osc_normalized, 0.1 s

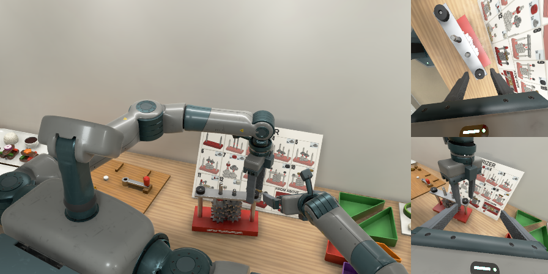R 608 -273 228, 65 53 -54, 63 -78 0, 128. L 652 -151 152, 0 0 -100, 100 4 0, 64. Base. Camera -460 -565 1169, 73 39 -57, 49 -87 2

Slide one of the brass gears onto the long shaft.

[0.000, 0.000, 0.000, 0.000, 0.000, 0.000, -1.00, 0.000, 0.003, 0.050, 0.000, 0.000, 0.000, 0.00, 0.000, 0.000, 0.000]
